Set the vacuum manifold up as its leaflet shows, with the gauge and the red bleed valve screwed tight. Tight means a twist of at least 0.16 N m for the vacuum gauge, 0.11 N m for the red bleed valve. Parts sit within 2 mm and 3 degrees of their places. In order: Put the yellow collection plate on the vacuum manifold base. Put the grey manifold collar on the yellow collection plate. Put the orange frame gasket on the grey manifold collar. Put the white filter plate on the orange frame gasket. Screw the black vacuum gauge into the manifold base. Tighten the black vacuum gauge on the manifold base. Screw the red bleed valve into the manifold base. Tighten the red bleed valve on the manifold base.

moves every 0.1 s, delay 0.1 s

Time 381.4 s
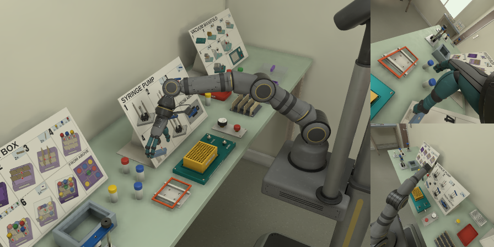C534 R476711524500600500447499415081t512485601i517593602m503594603e566666552

B506542501
R499500499 B508553501
B508561501
B509566501
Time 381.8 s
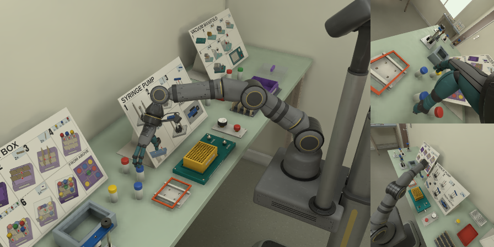C534 R465711510500600500447499415081t512485601i517593602m503594603e556666540

B509568501
B510567501
B509564500
B508557500
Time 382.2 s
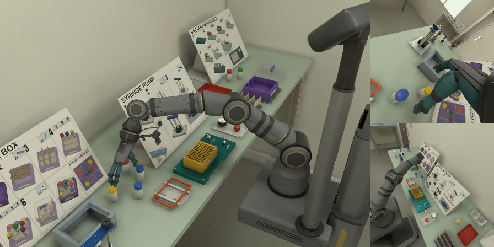C534 R448711487500600500448500415081t512485601i517593602m503594603e540666518

B506547500
B505536501
B503523501
hold
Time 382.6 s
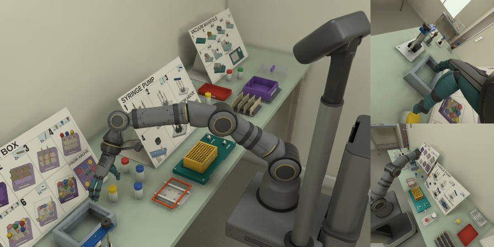C534 R437711473500600500448500415081t512485601i517593602m503594603e528665502

hold
hold
hold
hold
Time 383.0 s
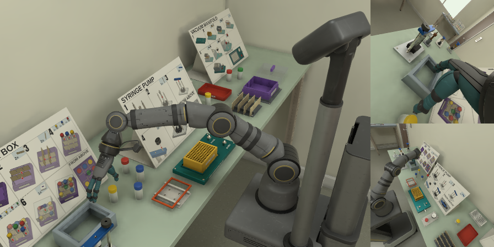C534 R437711472500600500448500415081t512485601i517593602m503594603e526665500

hold
hold
R496506498t500502502i500496503m500496502
R491513494500501500500t500507504i500490504m500490502
R487520491500502500500t500512503i500487502m500487501
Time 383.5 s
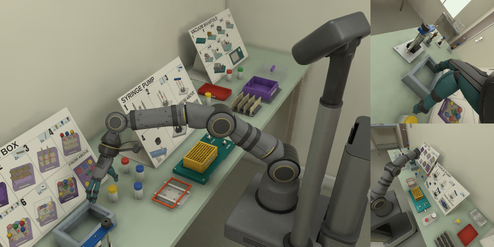C534 R437712472500600500448500415081t512485601i517593603m503593604e526666500

R486521490t500513502i500488501m500489500
R490516493i500490500m500488500
Rt500502500i500489500m500488500
Rt500499500i500488500m500488500
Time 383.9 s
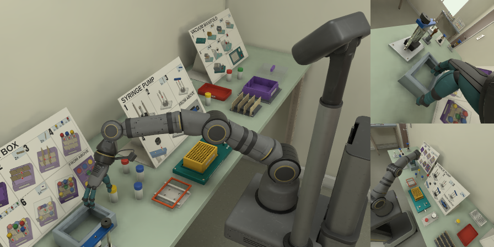C534 R433718469500600500446500416066t512499604i517577605m503578605e522671498

Rt500503500m500495500
Rt500509500m500495500
Rt500512500
Rt500511500
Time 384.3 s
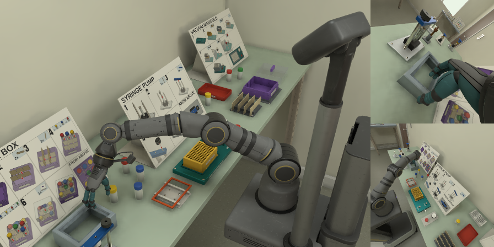C534 R432719469500600500446500416051t512502605i517565605m504567605e522672498

Rt500502500i500497500m500498500
Rt500501500i500499500m500499500
Rt500501500
Rt501509499i500496499m500498499
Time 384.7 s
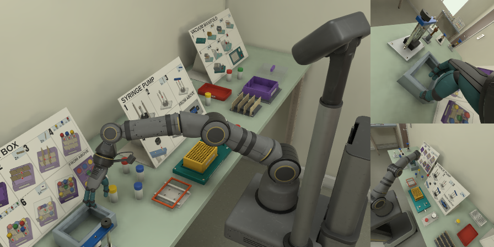C534 R432719469500600500446500416041t513510605i517564605m504564605e522672498

Rt500503500i500501500m500501500
Rt500501500
hold
hold
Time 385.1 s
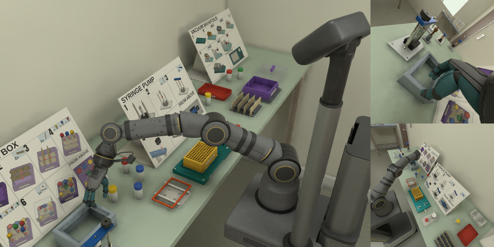C534 R432719469500600500446500416038t513514604i517564605m504565605e522672498

R500508502500501500500
R500517503
R500524503500502500500
R500526503500501500500
R500524502
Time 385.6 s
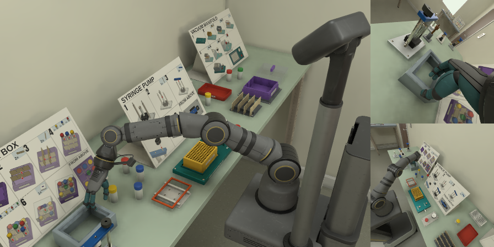C534 R432723469500600500446500416038t513514604i517565605m504565605e522672498

R501521501
R501514501
hold
hold
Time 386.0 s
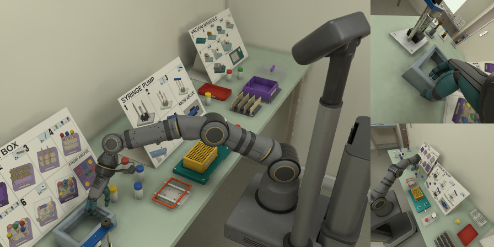C534 R432730469500600500445500416038t513514604i517565605m504565605e521673499

hold
hold
Rt500503500i500497500m500498500
Rt500505500i500495500m500495500
Rt500505500i500495500
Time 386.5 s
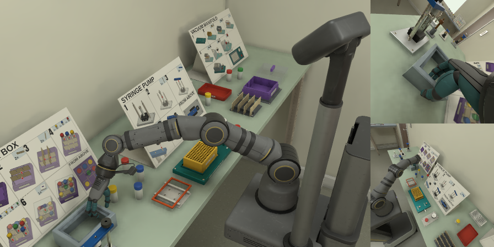C534 R432730469500600500445500416036t513515605i517563605m504564605e521673499

Rt500504500i500495500m500495500
Rt500504500i500495500m500495500
Rt500504500i500495500m500495500
Rt500504500i500494500m500495500
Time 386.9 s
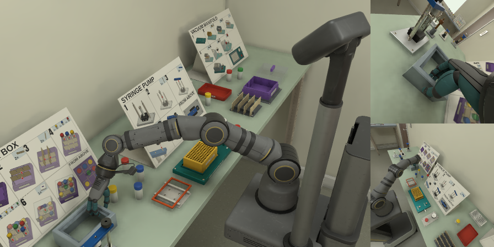C534 R432730469500600500445500416024t513521605i517557606m504557605e521673499

Rt500504500i500499500m500501500
Rt500504500m500501500
Rt500504500m500502500
Rt500503499i500496499m500499500
Rt500510497i500491498m500496499
R500497500t501517494i500487496m500493498
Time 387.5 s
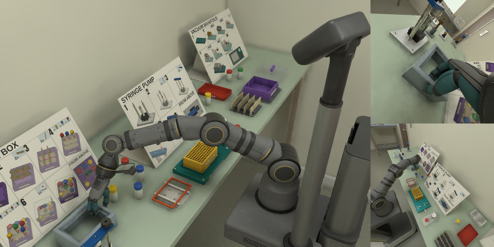C534 R432730469500600500445500416018t513525605i517555605m504557605e521673499

R500491500t502519493i500487496
R500483501t502519493i499486495m500494498
R501475501
R501471501
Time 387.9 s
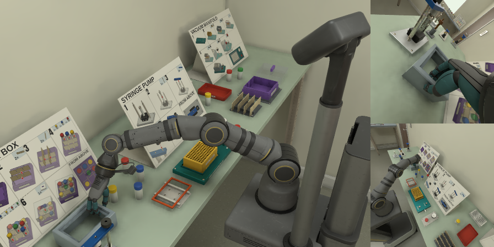C534 R432729469500600500445500416013t513528604i518553605m503554605e521673499

R501470501
R501471501
R501479501
hold
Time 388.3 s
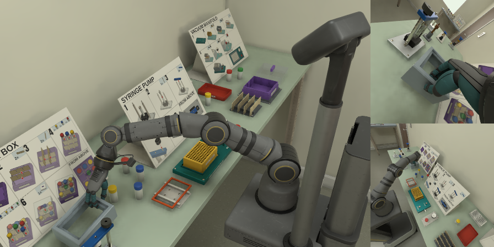C534 R432721469500600501445501416014t512528604i517554606m503555606e522672498

hold
hold
R500497501
hold
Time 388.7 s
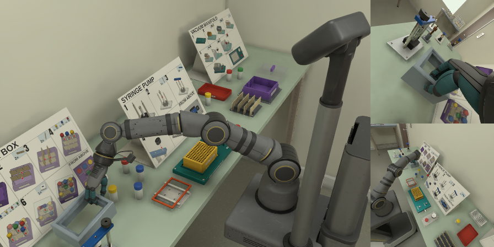C534 R432718469500600501445501416014t512528604i517554606m503555606e522672498

hold
R500498501499500501500t503516494i500484494m500493496
hold
hold
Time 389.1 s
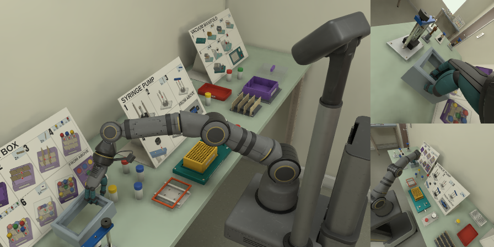C534 R432718469500600501445501416014t512528604i517554606m503555605e522672498

R504487504498500501500
R508474507
R515459514498500500500
R522452520498500500500
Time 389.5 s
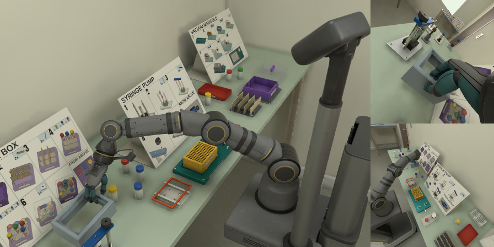C534 R432717470500600500445500416014t513528604i517554606m503555605e523671499

R532459530497500500500
R542473538
R548486545497500499500
R552494547
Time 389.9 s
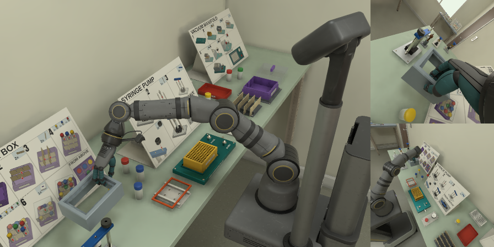C534 R439704476500600498445499416014t513528603i517554606m503554605e531661503

R553497548497499499500
R553498549
R553498549497499499500
R553499549
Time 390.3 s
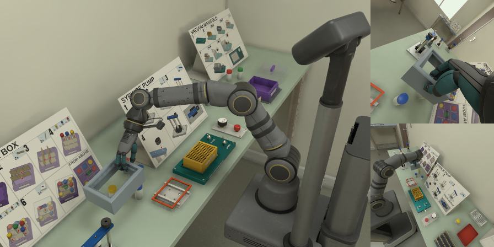C534 R454702490500600496445497416014t513528604i517554606m503554605e545650508

R553499548497500499500
R553499549
R552499549497500499500
R552499549
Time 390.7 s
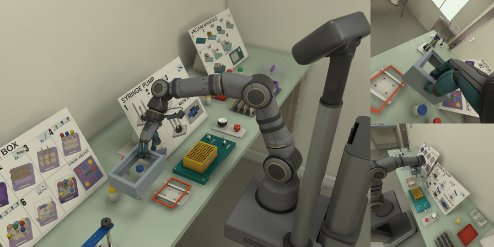C534 R472702507501600494445495416014t513528604i517554606m503554605e556644509

R552499549497499499500
R552499549497500499500
R553499549
R553499549497500499500
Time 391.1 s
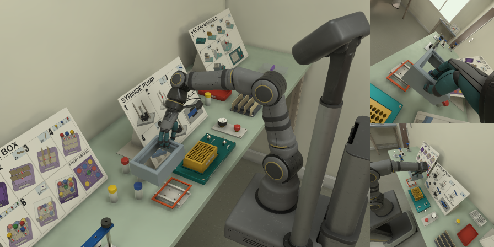C534 R488702521502600492446494416014t513528604i517554606m503554605e563642508

R553499549
R552500549497499499500
R552503549497499499500
R550506547
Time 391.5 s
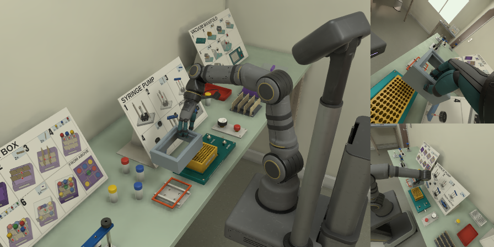C534 R504702536502599490445493417014t513528604i517554606m503554605e567642510

R543509540497500499500
R534511531
R522510521
R513507513
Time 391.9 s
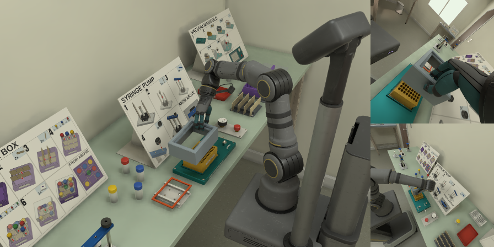C534 R517705549503599487445491417014t513528604i517554606m503554605e568643514

R507503507
hold
Rt501516495i499483494
hold
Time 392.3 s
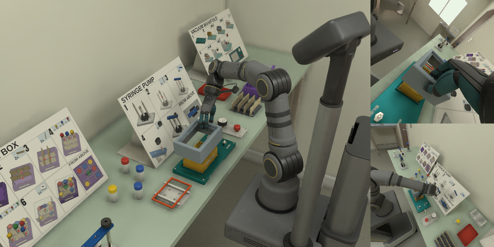C534 R521707552504599487445491417014t513527604i517554606m503554605e567643516

hold
R498505501496497500500
R497510501493496500500
R496513502493496500500
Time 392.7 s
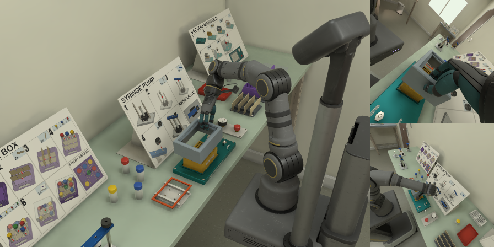C534 R521707552504599487446491416014t513527604i516554606m503554604e567643516

R497513502
R499514501
R500516500
R500518500
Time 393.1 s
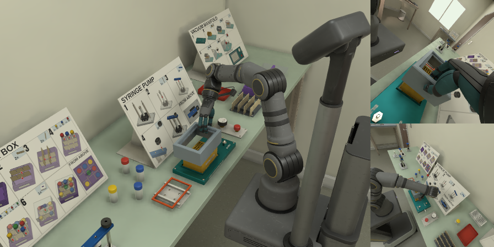C534 R520711553505598482449487415014t513527604i516554606m503553604e565645520

R500518500
R500519500
R500519500
R500517500
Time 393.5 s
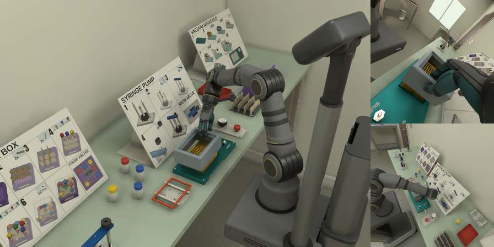C534 R520717552505598481449487415014t513527604i516553606m503554604e564646522

R500514500
R501509500
R502504499
R503501499
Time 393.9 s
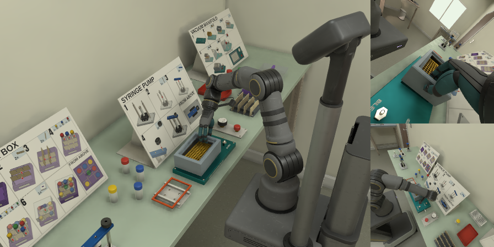C534 R520723552505598481449487415014t513527604i516553606m503554604e563647524

R504500498
R504500498501499501500
R503500498502499502500
R503500498502499503500
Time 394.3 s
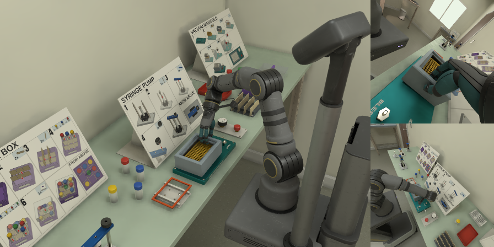C534 R521723552505598482449487415014t513527604i516553606m503553604e564647523

R502500499502500504500
R502500500
R502499502501500503500
R502499504
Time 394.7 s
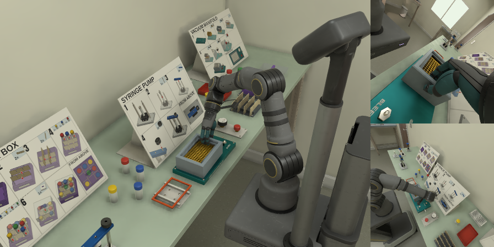C534 R522724551502599485450488414014t513527604i516553606m503553604e565646522

R502499505
R502501504499500501500
R502502503498500502500
hold
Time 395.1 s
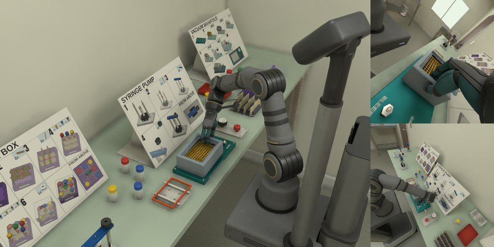C534 R522724553501599485450488414014t513527604i516553606m503553604e565646522

Ri501483493m501495498
hold
hold
R500500501500500500500t500509498i499492497m500497499
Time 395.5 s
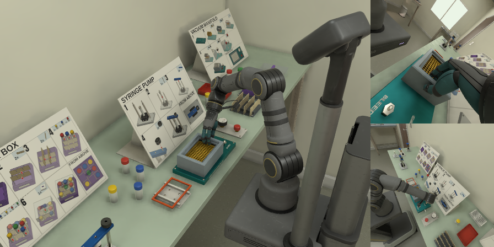C534 R522724553499599484450486415014t513527604i518553606m503553604e565646523

Rt499500500i499500500m499500500
Rt500499500i499501500m499501500
Rt500499500i499501500m500502500
Rt500498500i499501500m500502500
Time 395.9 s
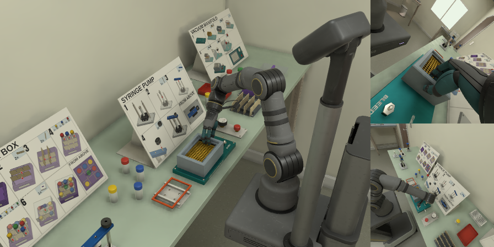C534 R523724553499599485450486415017t513525604i518555606m503554604e565646523

Rt500497500i499502500m500503500
Rt500491500i500509499m500510500
Ri500510499m501512500
Rt500494500i501506500m501506501
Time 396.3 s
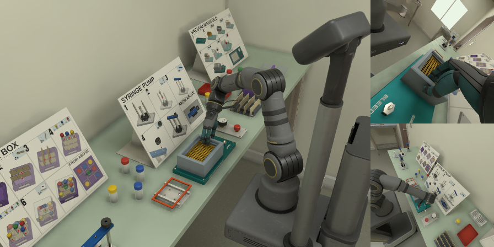C534 R523724553499599484450486415022t513523604i517557606m503557604e565646523

R500500500i501501500m500500501
R500496500
R500490500t500499500
R500481500i500499500m500499500
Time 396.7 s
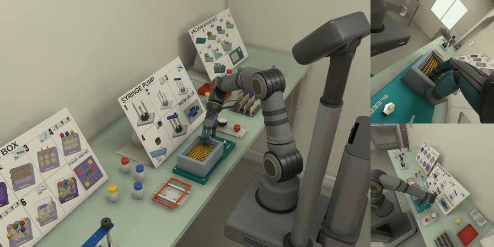C534 R523724553499599484450486415036t513516604i518564605m503564605e565646523

R500474500
R500471500
R500472501
R500477501
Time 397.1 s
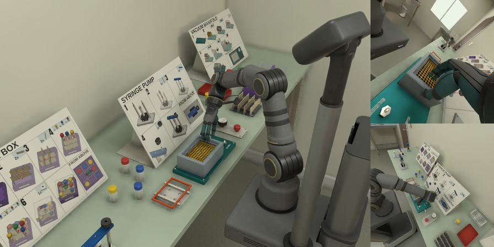C534 R523718553499599485450486414036t513515604i518564605m503564605e566645520

hold
hold
hold
R499499500
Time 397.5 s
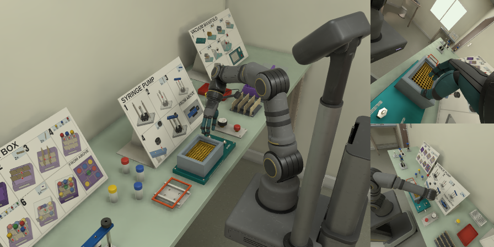C534 R523712553499599484450486415036t513515604i518563605m503564605e567644519

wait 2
R500500500t500499500i500501500
Rt500494501i500508501m500504500
Rt500485501i501514501m501513501
Rt500479499i502521499m502521500
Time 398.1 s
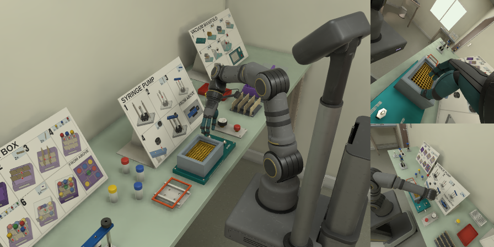C534 R523712553499599484450486415039t513514605i518566606m503564605e567644519

Rt500481498i502518498m502521499
hold
Rt500494499
hold
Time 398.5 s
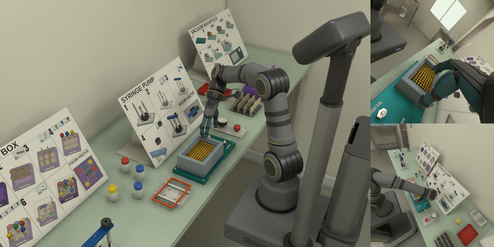C534 R523712553499599484450486415081t513493604i520588605m505586606e567644519

hold
Re494500498
Re490501496
Re486501494
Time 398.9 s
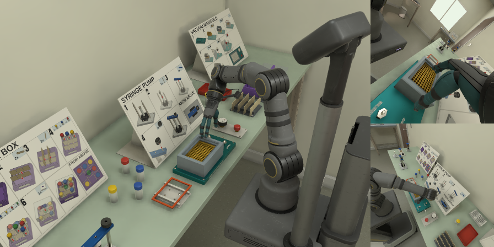C534 R523712553499599484450486415081t513490603i520589604m505589605e567644519

Re484501493
Re483502493
Re482502492
Re481504492
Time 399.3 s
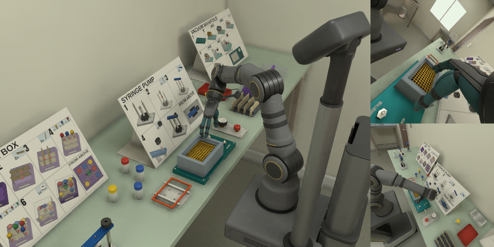C534 R523712553499599484450486415081t513489603i520589604m505589605e562645517

Re479505492
Re477506491
Re474507491
R497500494500504499500t500505501i500495501m500494500
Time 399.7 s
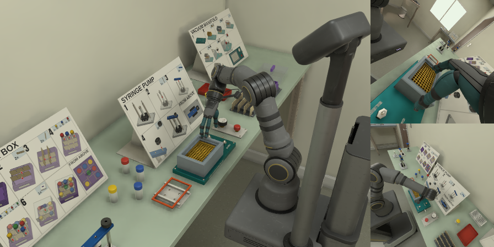C534 R523712553499599484450486415081t513489603i520589604m505589605e556646514

R492500484501512499500t500511501i500489501m500488500
R486500469502522498500t500513501i500488501m500487501
R481500454503532497500t500513500i500489500m500487500
R476502443502540496500t500511500i500489500m500488500
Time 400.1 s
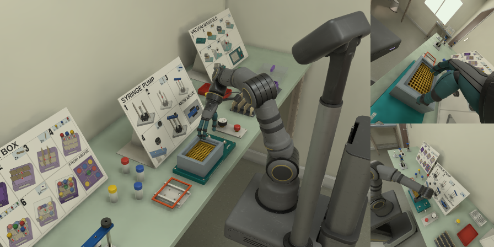C534 R520712548499599486439488422063t513501605i520577606m505577605e556644509

R473502435502545496500t500512500i500489500m500488500e618493481
R470502431503547497500t500512500i500489500m500488500
R469500430504548497500t500501500i500498500m500499500
R469501432505548498500t500507499i500497499m500497499
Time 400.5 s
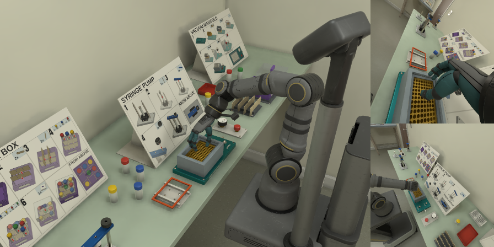C534 R512714528499599489410494457036t513515605i520564606m505562605e587640502

R471506436505547498500t500502500i500495500m500496500
R473512440505545498500t500504500i500495500
R475520445505543498500i500499500m500499500
R476526449504541498500t501511498i499495499m500496499e478502451
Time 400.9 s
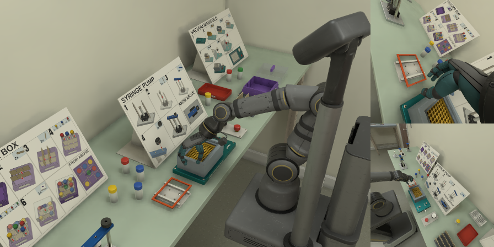C534 R504715508499600496400499505029t513518604i520560605m505559605e601643492

R479530455503538499500t500502500i500499500m500499500e471502454
R482531462502533499500t500505499i500496499m500497499e469505458
R487524473501524500500t499497501i501501501m500501501e475505467
R493516484i500501500e484504479
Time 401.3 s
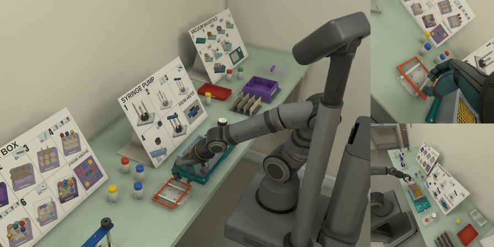C534 R497724495500600501410500543021t513523604i520557605m505557605e594644477

Re493502491
Rt500498500m500501500
hold
hold
